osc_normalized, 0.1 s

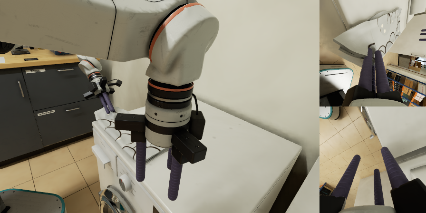R 773 -187 146, -1 0 -100, 43 90 0, 60. L 523 230 43, 56 -57 -60, 42 -42 80, 9. Camera 777 -423 406, -6 90 -44, 99 10 6

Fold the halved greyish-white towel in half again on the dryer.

[0.002, 0.003, -0.002, 0.000, 0.000, 0.000, -0.04, 0.006, -0.008, 0.032, 0.024, 0.017, 0.000, 0.88]
